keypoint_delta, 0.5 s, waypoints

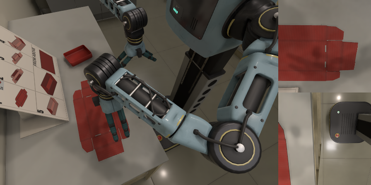R -6 520 501, 0 100 0, 90 0 43, 112, tips 19 -93 114, 19 94 114, -19 94 114, -19 -94 114. L -76 495 240, 0 100 0, 36 0 -93, 112, tips 19 94 113, 19 -94 113, -19 -94 113, -19 94 113. Base. Camera 633, 2 83 56, 100 -3 0

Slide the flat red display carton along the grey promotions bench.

R501513495t500518512i500483512m500484510r500517511 L475515505t500480513i500518512m500517512r500482512 B500500500
